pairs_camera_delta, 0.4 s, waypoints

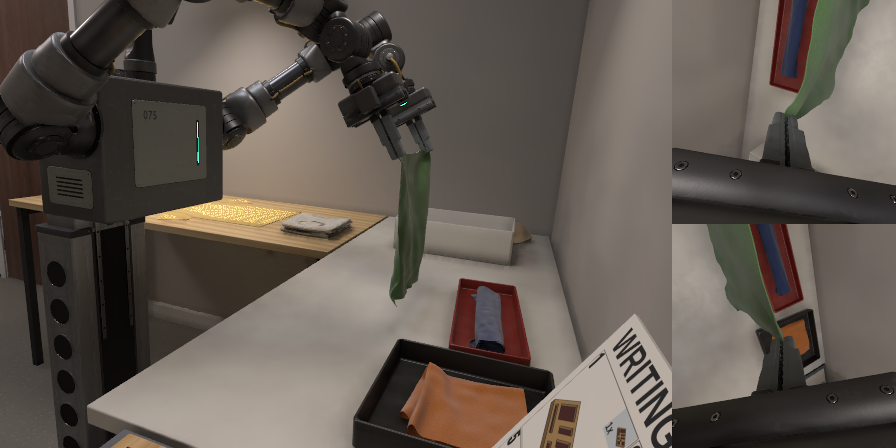R 105 -126 776, 42 91 1, 83 -38 -42, 2. L 205 -174 1013, 42 91 1, -82 38 42, 2. Base. Camera 1161, 5 -97 -22

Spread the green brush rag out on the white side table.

R: position x=+0 y=+0 z=+0 grip=-2 | L: position x=+0 y=+0 z=+0 grip=-2
